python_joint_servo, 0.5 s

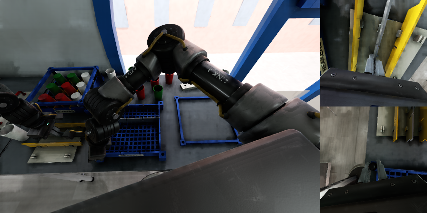R joints 93 -14 -107 107 -44 -16 -64, 323 200 940, -1 51 -86, 100 0 -1, 19. L joints 100 48 -126 101 -61 1 -144, 497 390 880, 0 0 -100, -96 27 0, 3. Torso joints 764. Base. Head -17 54. Camera 120 -21 1450, 56 -17 -81, -29 -96 0
right.servo_j([1.632, -0.241, -1.872, 1.868, -0.770, -0.278, -1.125])
right.gripper.move(0.019)
left.servo_j([1.747, 0.834, -2.203, 1.759, -1.062, 0.024, -2.521])
left.gripper.move(0.003)
torso.move(0.764)
base.move(0.000, 0.000, 0.000)
head.move(-0.299, 0.949)

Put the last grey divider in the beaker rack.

right.servo_j([1.629, -0.248, -1.879, 1.861, -0.774, -0.284, -1.128])
right.gripper.move(0.034)
left.servo_j([1.745, 0.834, -2.203, 1.756, -1.059, 0.024, -2.524])
left.gripper.move(0.000)
